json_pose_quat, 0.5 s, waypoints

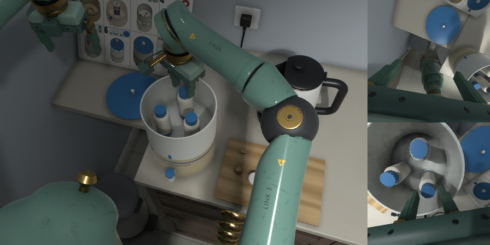R 539 -75 256, 0 0 -100, 61 80 0, 41. L 560 190 353, 0 0 -100, 0 -100 0, 110. Camera 60 -184 919, 49 12 -86, 14 -99 -6
{"right": {"position": [0.539, -0.075, 0.256], "rotation": [0.000, 0.319, 0.948, -0.002], "gripper": 0.041}, "left": {"position": [0.560, 0.190, 0.353], "rotation": [0.000, 1.000, 0.000, 0.000], "gripper": 0.110}}

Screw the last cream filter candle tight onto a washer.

{"right": {"position": [0.537, -0.076, 0.238]}, "left": {"position": [0.560, 0.189, 0.353]}}
